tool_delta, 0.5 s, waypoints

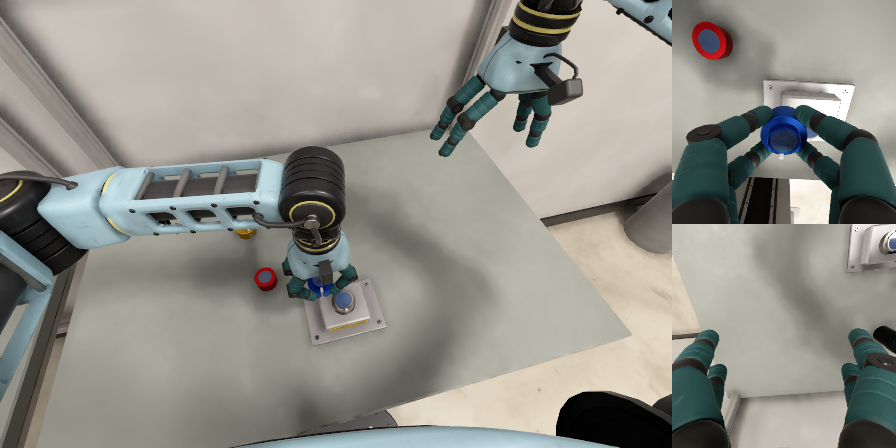R 218 279 359, 0 100 0, -99 0 -15, 112, tips 19 -66 131, 19 66 131, -19 66 131, -19 -66 131. L -26 450 208, -1 100 0, 96 1 29, 18, tips 20 17 130, 19 -18 130, -19 -18 130, -19 18 130. Base. Camera 556, 0 81 58, 100 0 0

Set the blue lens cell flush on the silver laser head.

R500500500 L477534500499499497485t499488496i501520491m501521491r501479491 B500500500
